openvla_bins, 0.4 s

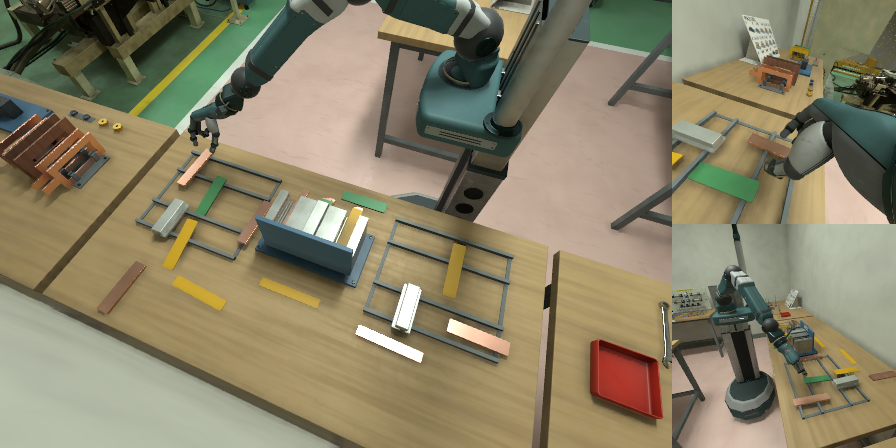R -388 -232 954, -23 82 53, -91 -38 19, 27, tips 15 18 124, 15 76 125, 6 43 75. Base. Camera 842, -1 -50 -87

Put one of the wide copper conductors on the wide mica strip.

100 131 166 135 132 125 71 128 128 128 128 128 128 128 128 128 128 128 128
